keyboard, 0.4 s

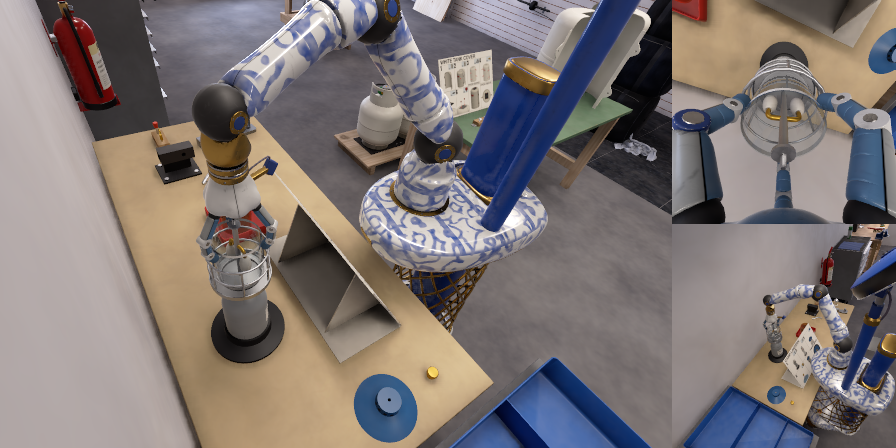R -129 509 446, -1 100 0, 40 0 -91, 86, tips 0 -50 146, 43 24 146, -47 26 146. Base. Camera 839, 7 71 70, 99 -10 0

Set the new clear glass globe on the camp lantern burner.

> f4 x15
